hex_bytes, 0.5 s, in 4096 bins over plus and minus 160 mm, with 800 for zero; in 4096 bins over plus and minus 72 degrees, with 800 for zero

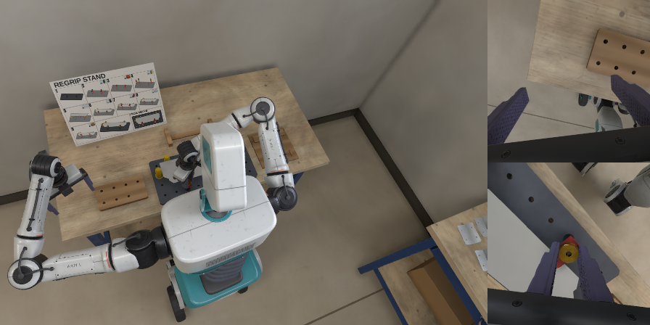R -50 1257 587, 0 100 0, -48 0 -88, 28. L -444 1159 446, 0 100 1, 71 0 70, 128. Base. Camera 1328, 13 87 48, 99 -15 0

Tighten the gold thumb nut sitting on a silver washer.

8008008007FF80194DD27800800800800800800005800800800
